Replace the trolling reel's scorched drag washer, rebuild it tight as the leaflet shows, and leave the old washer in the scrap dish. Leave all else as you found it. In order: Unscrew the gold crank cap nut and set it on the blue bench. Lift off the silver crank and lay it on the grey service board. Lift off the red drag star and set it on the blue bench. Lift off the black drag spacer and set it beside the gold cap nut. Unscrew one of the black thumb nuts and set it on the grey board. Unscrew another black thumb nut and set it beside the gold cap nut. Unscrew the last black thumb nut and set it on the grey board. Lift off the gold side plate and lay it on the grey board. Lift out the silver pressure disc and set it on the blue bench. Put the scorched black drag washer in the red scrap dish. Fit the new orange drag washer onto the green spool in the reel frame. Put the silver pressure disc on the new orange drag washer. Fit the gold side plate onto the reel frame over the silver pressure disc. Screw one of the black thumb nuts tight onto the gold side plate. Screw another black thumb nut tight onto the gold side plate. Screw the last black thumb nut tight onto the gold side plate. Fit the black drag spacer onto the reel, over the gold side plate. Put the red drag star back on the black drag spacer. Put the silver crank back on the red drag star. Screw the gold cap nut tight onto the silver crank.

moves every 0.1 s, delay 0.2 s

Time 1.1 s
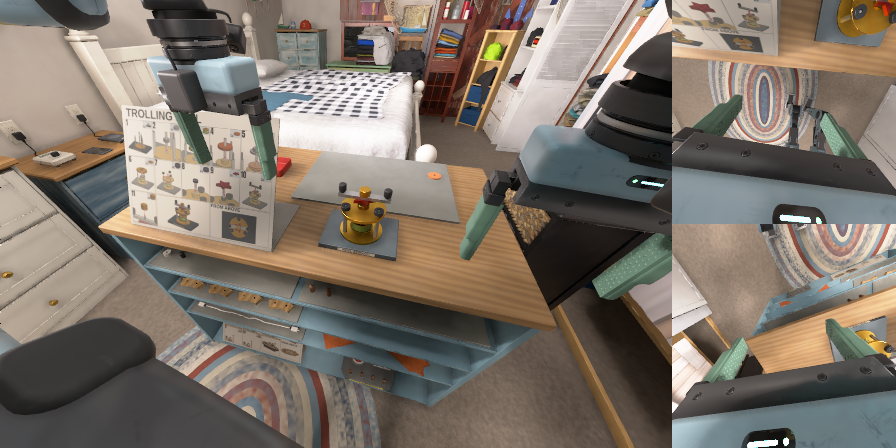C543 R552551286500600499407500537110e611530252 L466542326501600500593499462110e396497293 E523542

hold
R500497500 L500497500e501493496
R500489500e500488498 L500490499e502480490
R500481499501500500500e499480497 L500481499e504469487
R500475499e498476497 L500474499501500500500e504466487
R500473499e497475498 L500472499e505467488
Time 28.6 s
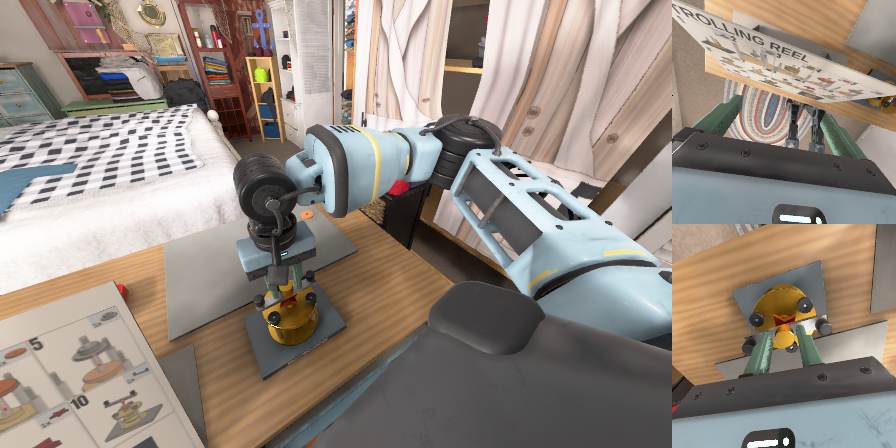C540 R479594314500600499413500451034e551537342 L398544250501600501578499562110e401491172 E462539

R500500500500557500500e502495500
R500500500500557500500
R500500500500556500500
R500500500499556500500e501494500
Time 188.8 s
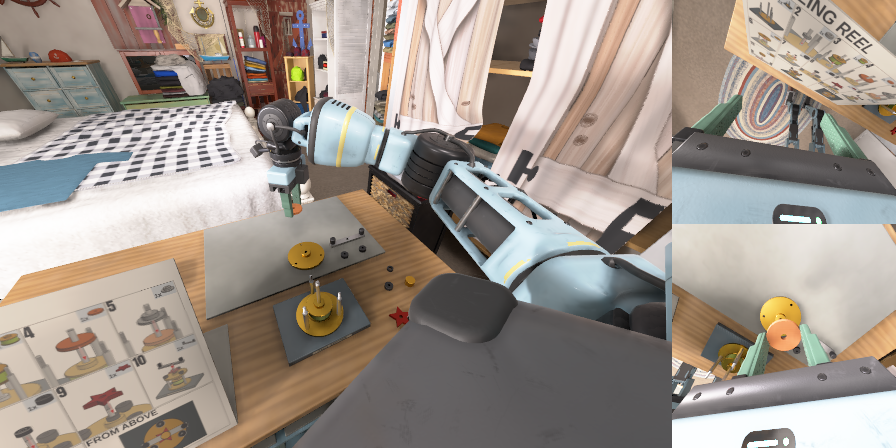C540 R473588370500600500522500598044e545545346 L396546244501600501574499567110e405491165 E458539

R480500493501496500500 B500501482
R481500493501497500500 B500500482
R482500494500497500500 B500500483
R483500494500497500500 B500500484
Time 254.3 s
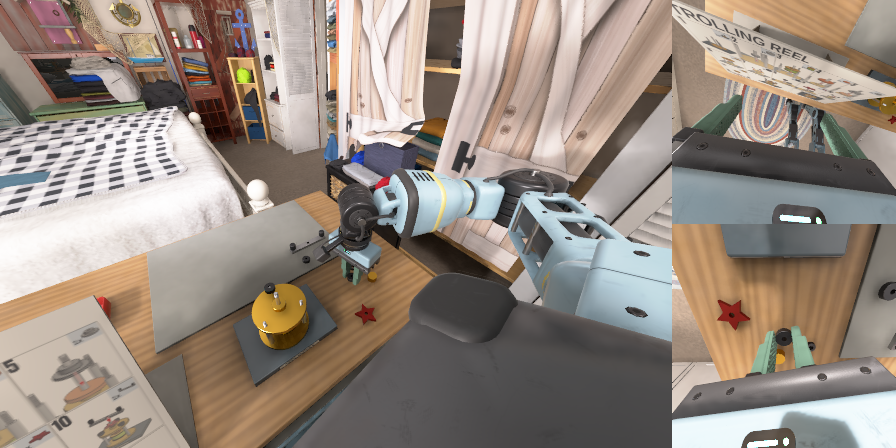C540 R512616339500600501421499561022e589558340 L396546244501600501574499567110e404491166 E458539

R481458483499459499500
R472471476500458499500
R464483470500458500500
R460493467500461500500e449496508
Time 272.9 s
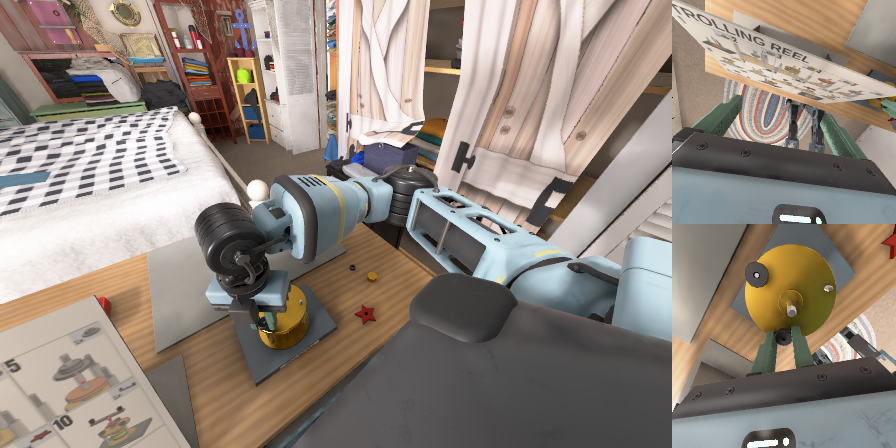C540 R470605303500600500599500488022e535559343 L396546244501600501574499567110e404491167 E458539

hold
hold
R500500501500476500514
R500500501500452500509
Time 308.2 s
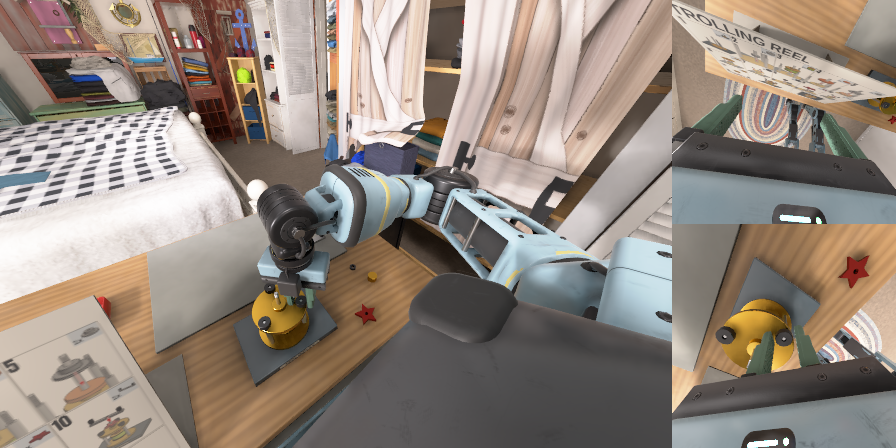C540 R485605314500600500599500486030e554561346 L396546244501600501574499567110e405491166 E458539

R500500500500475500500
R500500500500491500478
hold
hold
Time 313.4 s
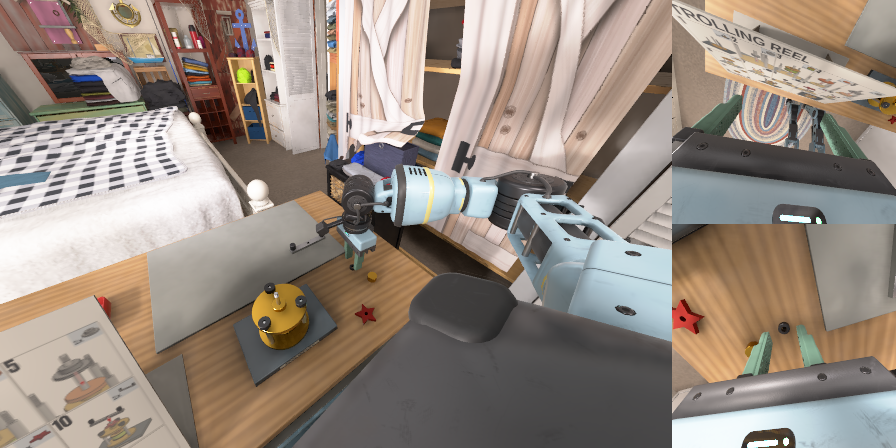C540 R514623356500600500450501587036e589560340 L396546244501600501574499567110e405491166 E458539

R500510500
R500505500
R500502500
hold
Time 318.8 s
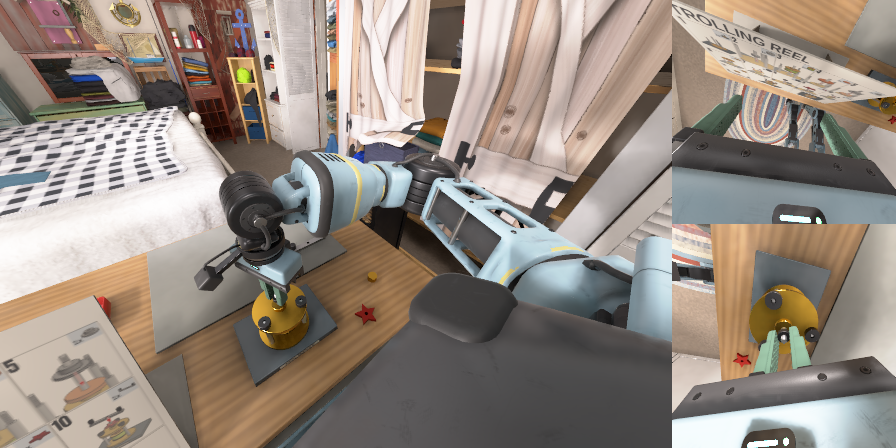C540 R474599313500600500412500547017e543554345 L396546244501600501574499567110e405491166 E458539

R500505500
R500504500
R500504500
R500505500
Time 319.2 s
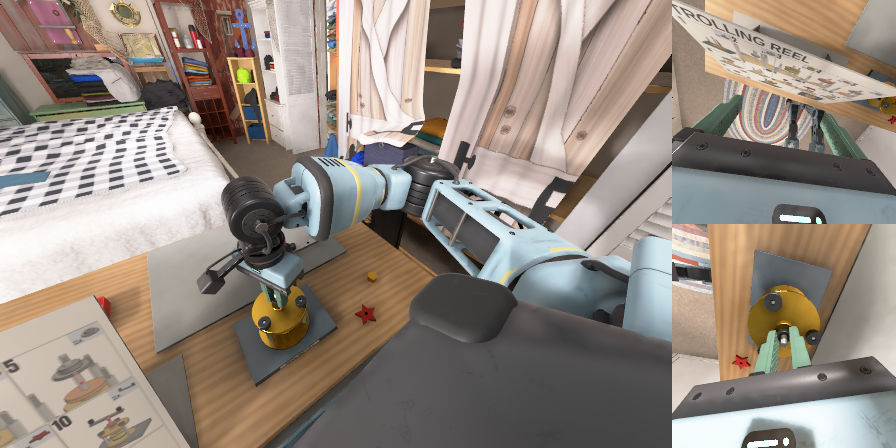C540 R474601313500600500412500547017e544555345 L396546244501600501574499567110e405491166 E458539

R500505500
hold
hold
R500500500
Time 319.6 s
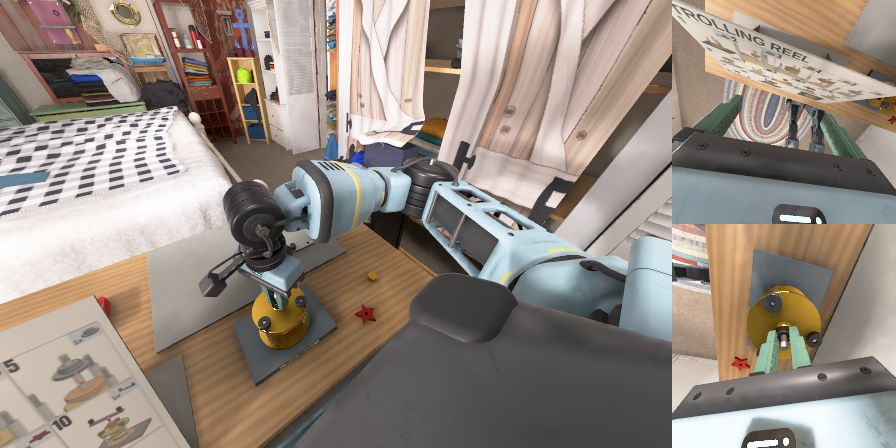C540 R474603313500600500412500547017e544556345 L396546244501600501574499567110e404491166 E458539

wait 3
R500501500500500500515
R500501500501500500500
R500494500
R500485500
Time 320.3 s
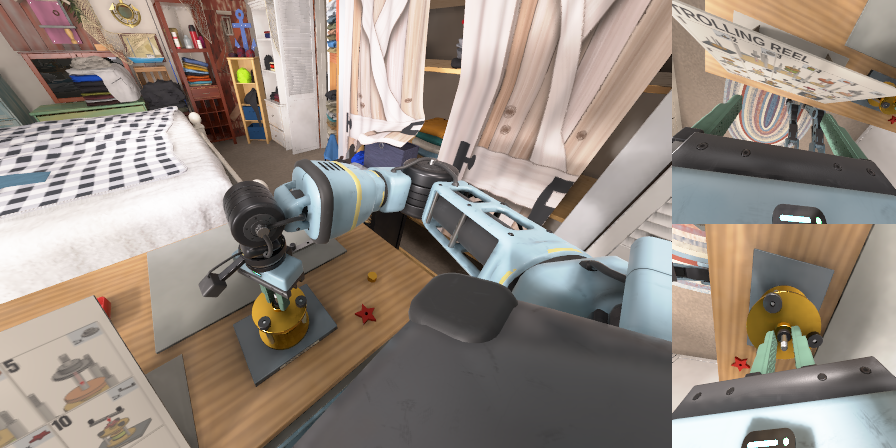C540 R474603313500600500412500547029e544556345 L396546244501600501574499567110e405491166 E458539

R500477500
R504473501500501500508
R519478503
R535488506500502499509
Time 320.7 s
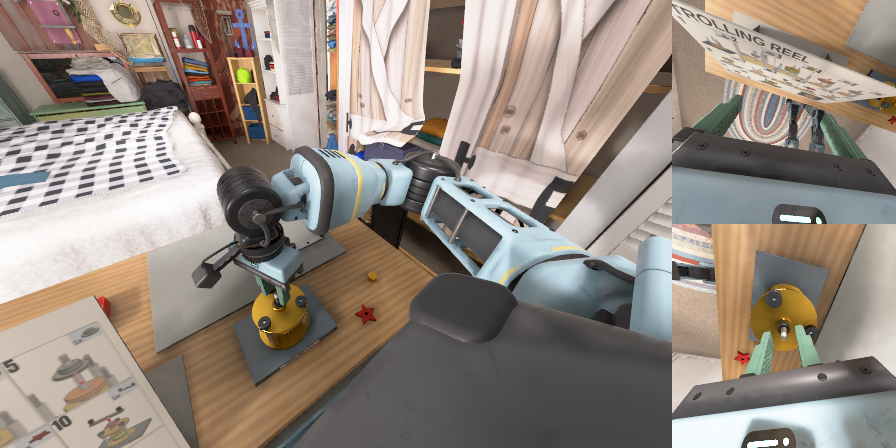C540 R474596313500600501412499547038e543553345 L396546244501600501574499567110e405491166 E458539

R546495507500503499500
R550499508500503500508
R550502508499503500500
R549506508499503500507
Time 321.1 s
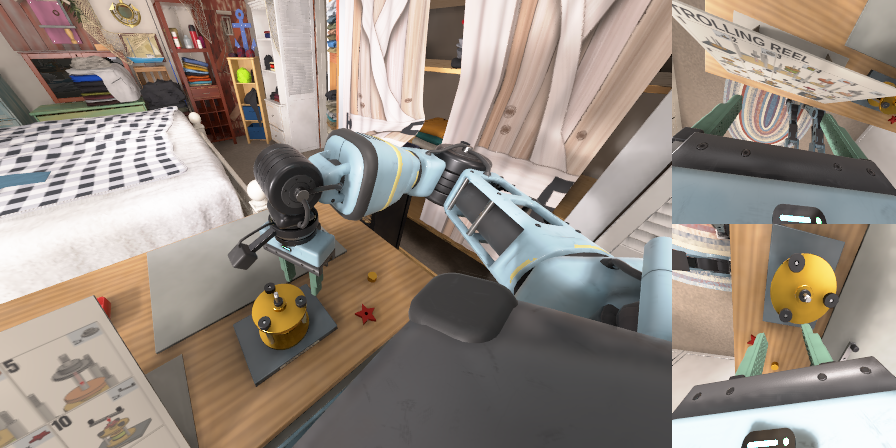C540 R490591315500600501413500550055e556550347 L396546244501600501574499567110e405491166 E458539

R547514508500503499500e556501488
R542523507500503499500e552502485
R530535505500503500500
R519543504500503500500
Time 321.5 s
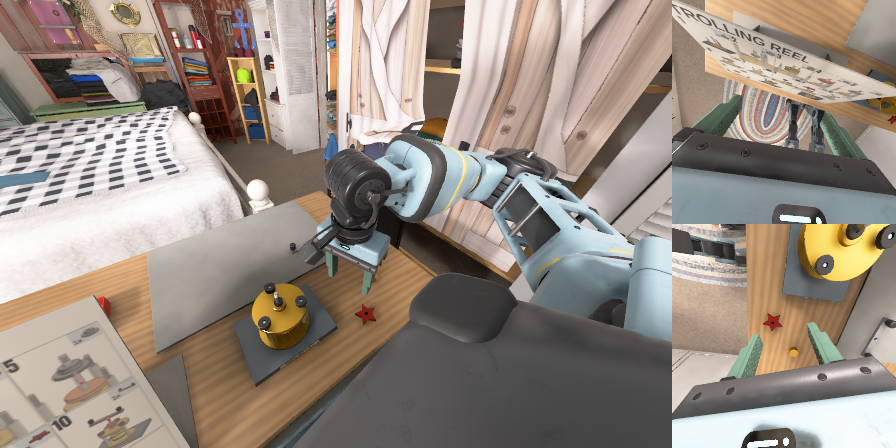C540 R511595319500600501416500554064e581551343 L396546244501600501574499567110e404491166 E458539

R511542503
R508537502500502500500
R506527501
R504517501500501500500
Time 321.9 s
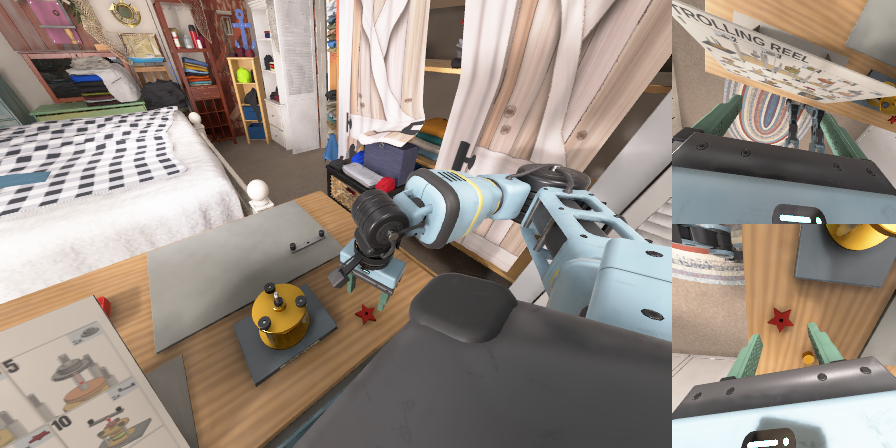C540 R519611320500600500418500557064e594556338 L396546244501600501574499567110e405491166 E458539

R502509500
R500503500
hold
hold
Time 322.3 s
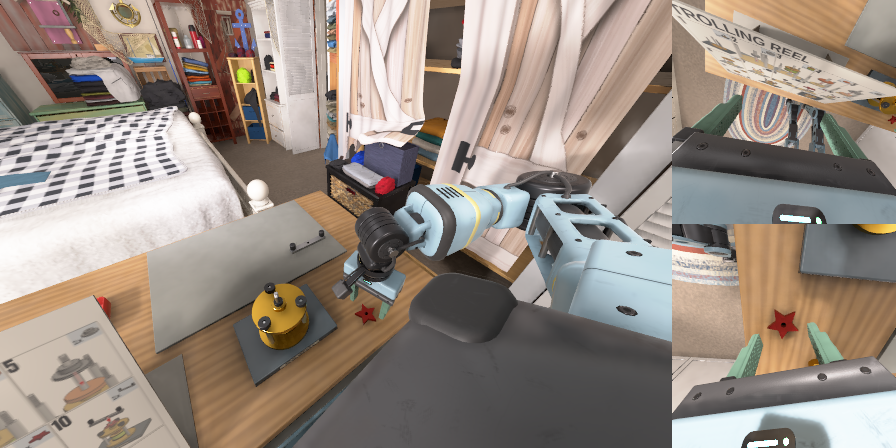C540 R521619321500600500419500558064e596558337 L396546244501600501574499567110e405491166 E458539

hold
R500505499
R501511498500501500500
R502515497
R502515498500501500500
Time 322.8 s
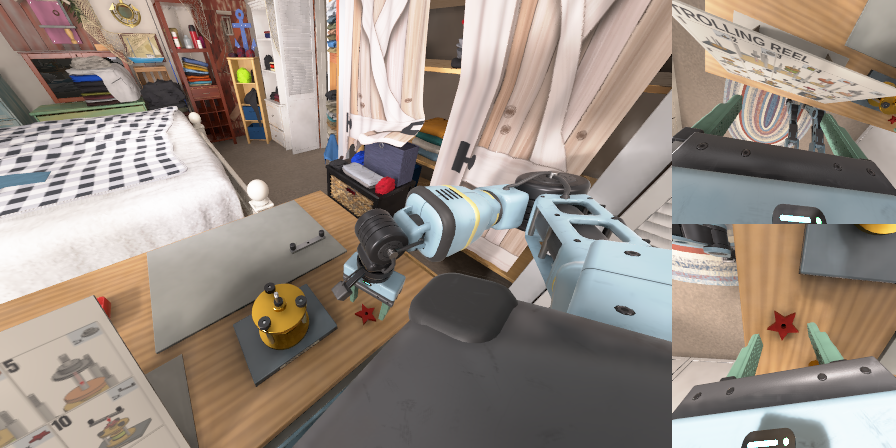C540 R520620321500600500419500558064e595558337 L396546244501600501574499567110e405491166 E458539

R501513499
R500511500
R500506500
R500502500
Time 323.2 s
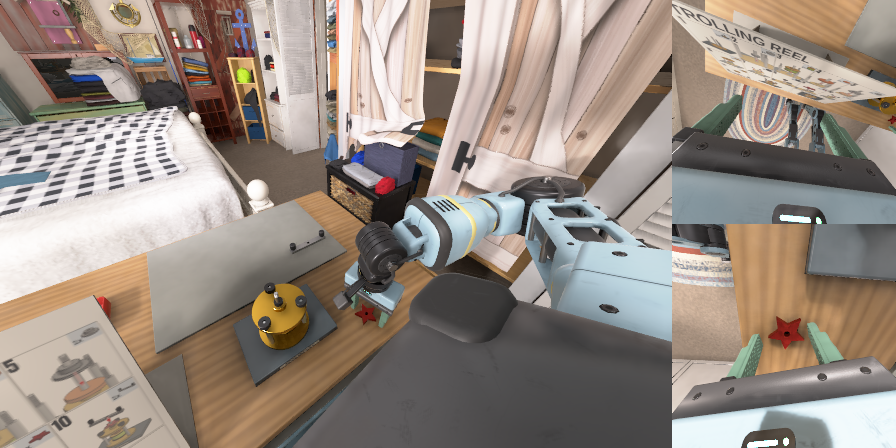C540 R521627320500600500420500559064e595560337 L396546244501600501574499567110e405491166 E458539

hold
R500500500500500500471
hold
hold
hold
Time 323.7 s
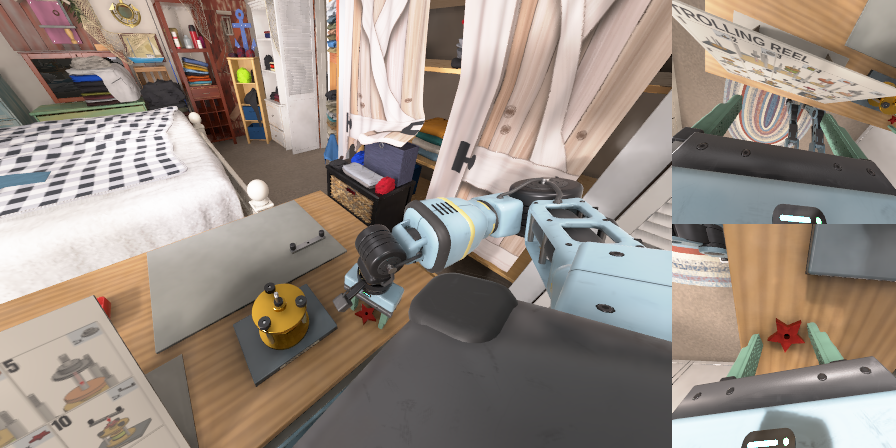C540 R521628320500600500420500559061e595561337 L396546244501600501574499567110e405491166 E458539

hold
hold
R500493500
R499484500500499500500
R497474499500496500500
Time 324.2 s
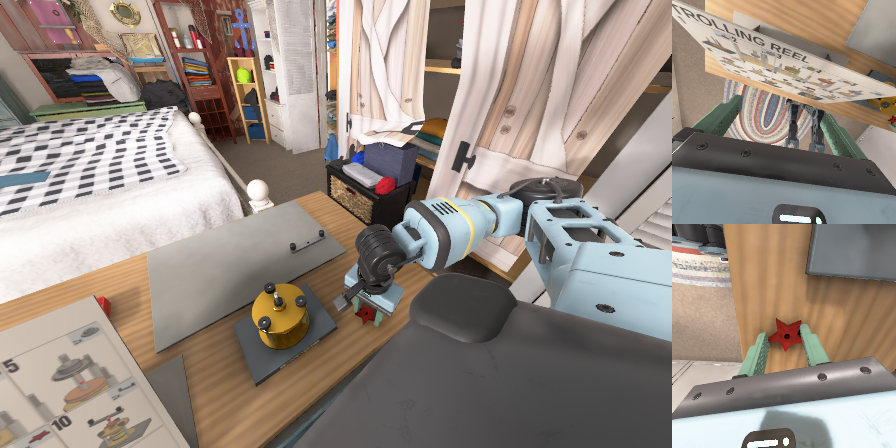C540 R521628320500600500420500559044e595561337 L396546244501600501574499567110e405491166 E458539

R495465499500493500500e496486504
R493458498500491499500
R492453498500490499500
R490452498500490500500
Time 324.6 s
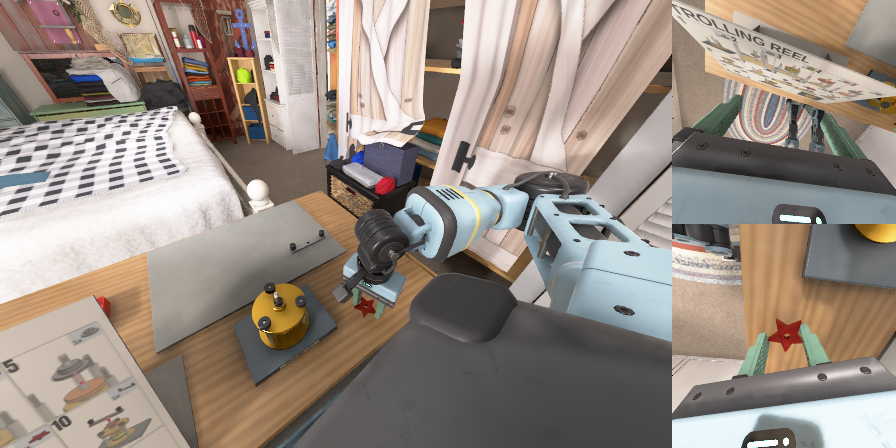C540 R520617319500600500416500555044e595557337 L396546244501600501574499567110e405491166 E458539

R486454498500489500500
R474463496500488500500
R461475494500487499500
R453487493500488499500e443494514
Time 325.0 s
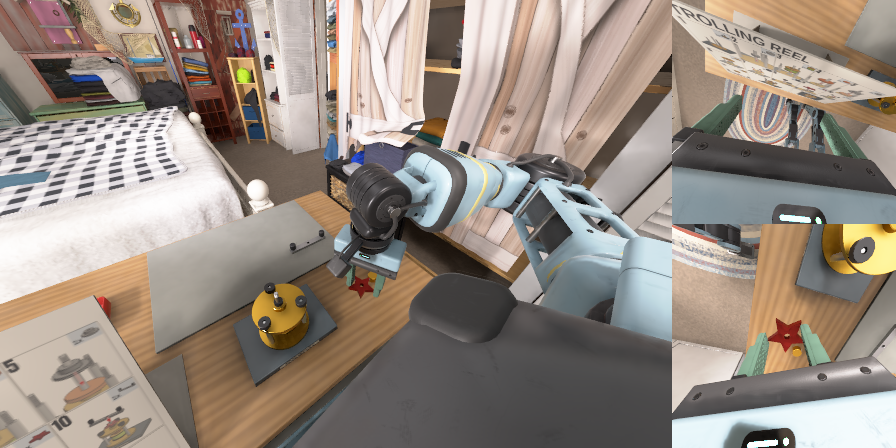C540 R515596319500600501409500541045e588552341 L396546244501600501574499567110e404491166 E458539

R451495493500489500500
R451498493500490501500
R452500493500490501500
R457502493500490501500
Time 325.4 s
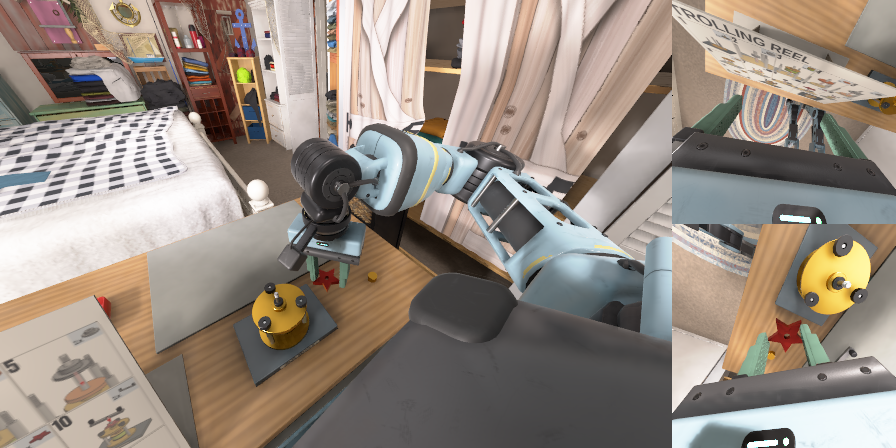C540 R497589316501600501403501523044e565549346 L396546244501600501574499567110e405491166 E458539

R464505494500492500500
R477509497500494500500
R490511499500496501500
R497507500
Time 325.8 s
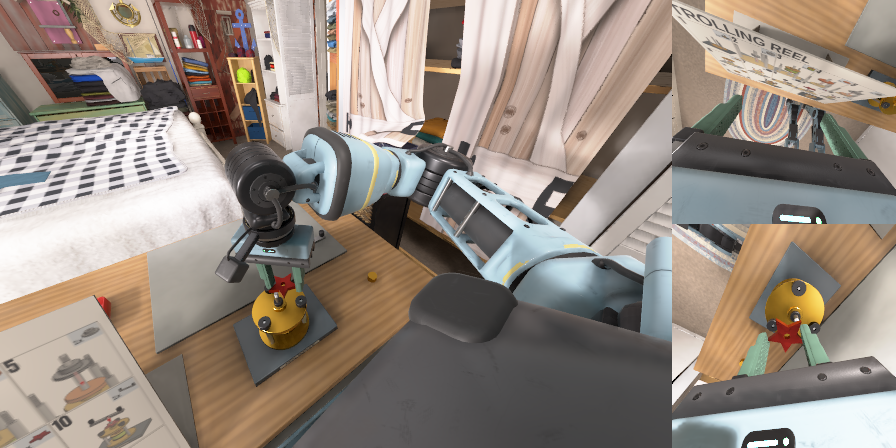C540 R478590313501600500400501509044e545550346 L396546244501600501574499567110e405491166 E458539

hold
hold
hold
R501501500
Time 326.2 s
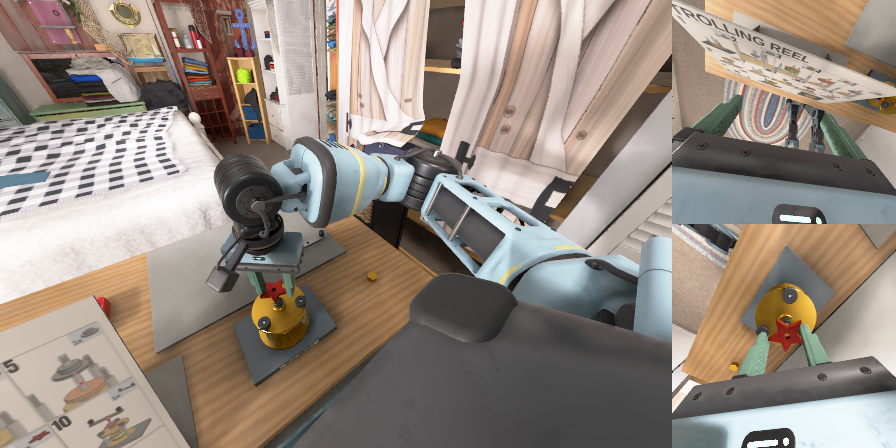C540 R475593312500600500400500506044e543552345 L396546244501600501574499567110e404491166 E458539

R501503501
R501504500500504500500
R500504500500511500500
R500503499500517500500
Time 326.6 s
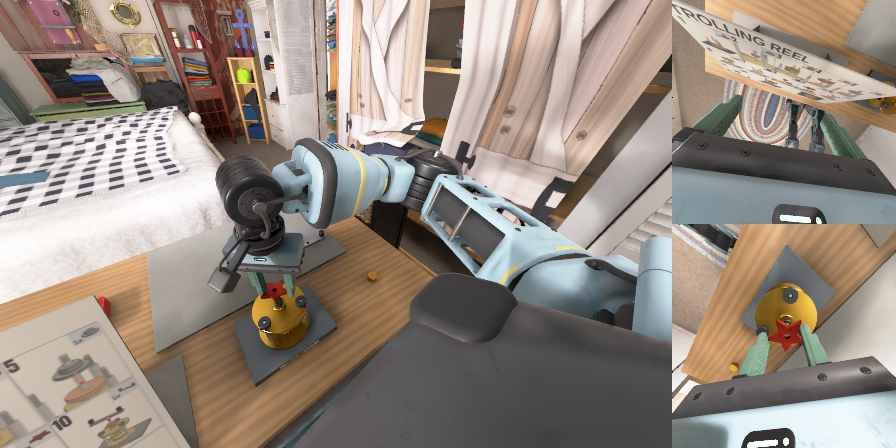C540 R475594313500600500400500506044e543552345 L396546244501600501574499567110e404491166 E458539

R500503499500519500500
R500502499500518500500
R500502499500518500500
R500502499500518500500
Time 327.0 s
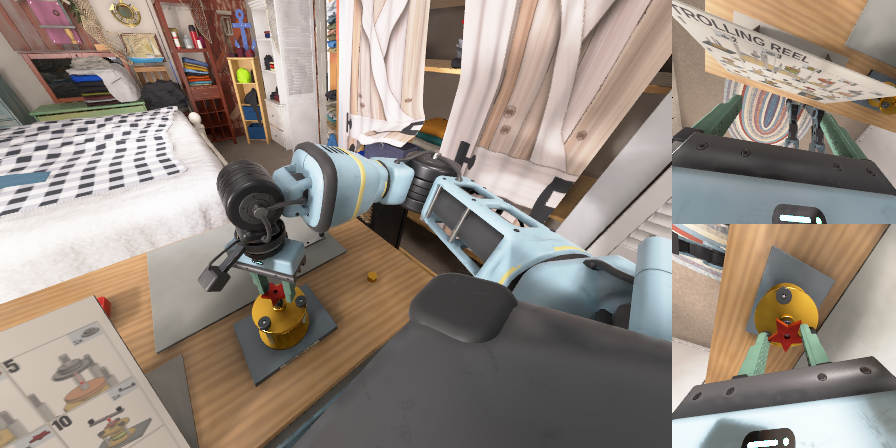C540 R475595312500600500404500528044e543553345 L396546244501600501574499567110e405491166 E458539

R500503500500518500500
R500504500500514500500
R500505500
R500505500500501500500
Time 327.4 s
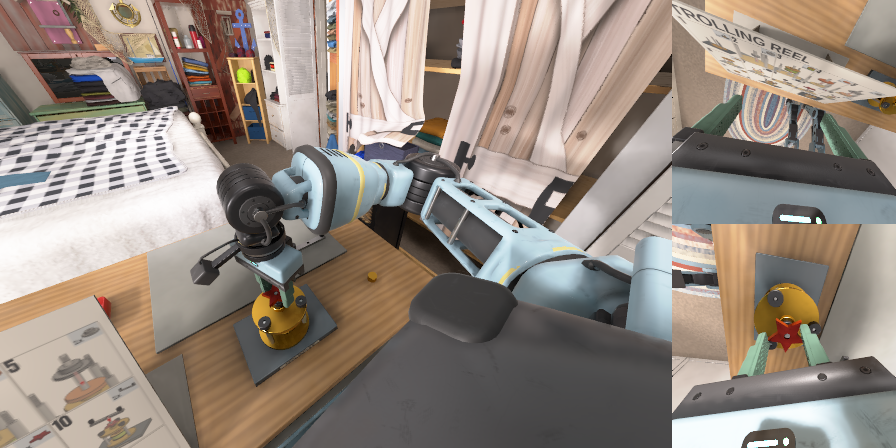C540 R475596312500600501417500555044e543554345 L396546244501600501574499567110e405491166 E458539

R500506500
R500508500
R500500500500500500500
hold
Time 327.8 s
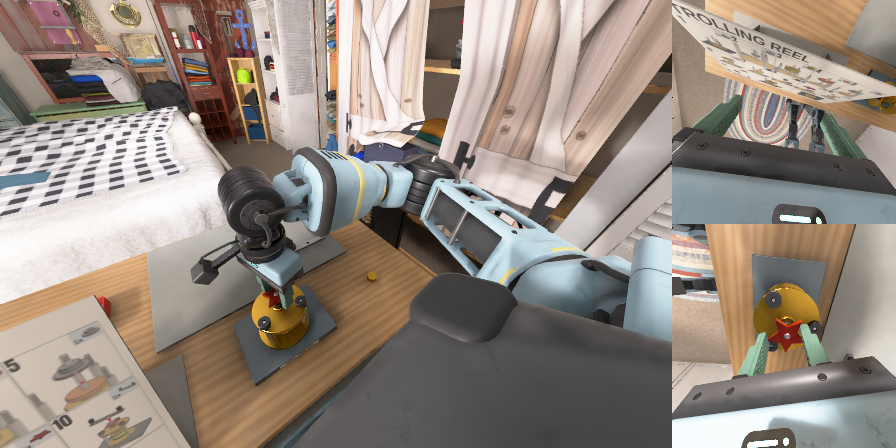C540 R475597312500600501418499558044e543555346 L396546244501600501574499567110e404491167 E458539

hold
R500500500
hold
R499500500
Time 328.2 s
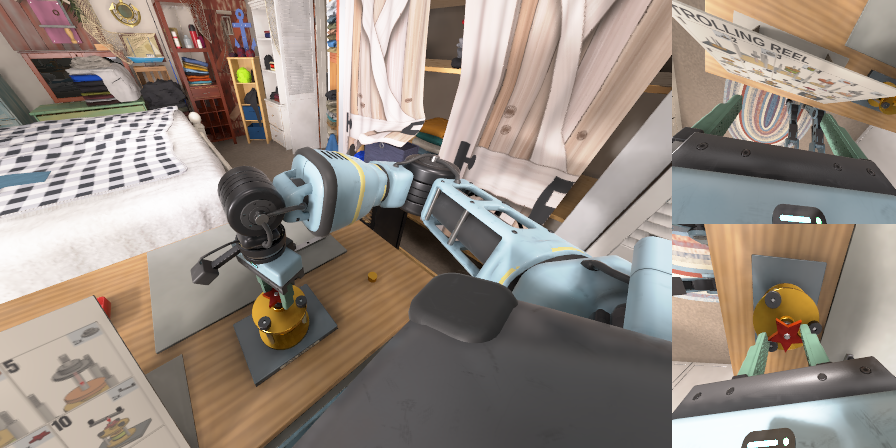C540 R475597312500600501418499558044e543554345 L396546244501600501574499567110e405491166 E458539

R498501500499500500500
hold
R501502499
R502502499
